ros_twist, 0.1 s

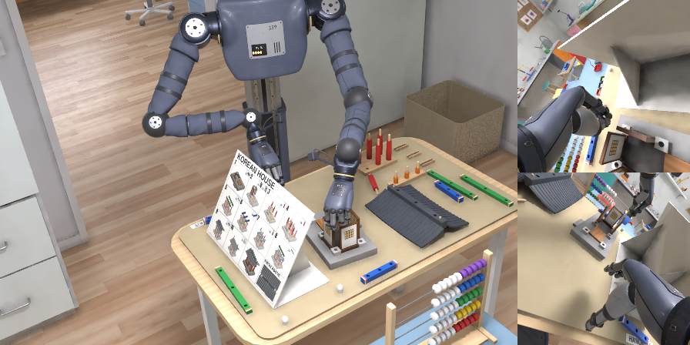R 333 -45 102, 0 0 -100, 96 29 0, 96, tips 15 -12 123, 21 106 124, 4 106 125, -13 107 122, -28 104 102. L 680 76 149, 0 0 -100, -85 53 0, 0, tips 15 -43 124, 23 -50 125, 6 -49 124, -10 -43 56, -22 -42 51. Base. Camera 2047 -252 1263, -83 8 -55, 15 98 -9

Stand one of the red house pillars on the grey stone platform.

right_twist: {linear: {x: 0.000, y: 0.000, z: 0.000}, angular: {x: 0.00, y: 0.00, z: 0.00}}
right_gripper: {position: 0.096}
right_thumb: {thumb_x: 0.000, thumb_y: 0.000, thumb_z: 0.000}
right_index: {index_x: 0.000, index_y: 0.000, index_z: 0.000}
right_middle: {middle_x: 0.000, middle_y: 0.000, middle_z: 0.000}
right_ring: {ring_x: 0.000, ring_y: 0.000, ring_z: 0.000}
right_little: {little_x: 0.000, little_y: 0.000, little_z: 0.000}
left_twist: {linear: {x: -0.019, y: 0.006, z: 0.109}, angular: {x: 0.00, y: 0.00, z: 0.00}}
left_gripper: {position: 0.000}
left_thumb: {thumb_x: 0.000, thumb_y: 0.000, thumb_z: 0.000}
left_index: {index_x: 0.000, index_y: 0.000, index_z: 0.000}
left_middle: {middle_x: 0.000, middle_y: 0.000, middle_z: 0.000}
left_ring: {ring_x: 0.000, ring_y: 0.000, ring_z: 0.000}
left_little: {little_x: 0.000, little_y: 0.000, little_z: 0.000}
cmd_vel: {linear: {x: 0.000, y: 0.000}, angular: {z: 0.00}}
